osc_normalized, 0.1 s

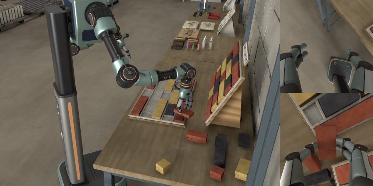R 430 -489 945, 0 0 -100, 91 42 0, 44, tips 0 -30 144, 12 31 146, -12 31 146. L 400 290 1010, 39 14 -91, 16 -98 -8, 102, tips 0 60 146, 12 -59 147, -12 -59 147. Base. Camera -351 -1623 1791, 36 80 -48, 91 -41 0

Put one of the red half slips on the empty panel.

[0.046, 0.088, 0.000, 0.000, 0.001, -0.103, 0.54, 0.000, 0.000, 0.000, 0.000, 0.000, 0.000, 0.000, 0.000, 0.000, 0.000, 0.000, 0.000, 0.000, 0.000, 0.000, -0.62, 0.000, 0.000, 0.000, 0.000, 0.000, 0.000, 0.000, 0.000, 0.000, 0.000, 0.000, 0.000]
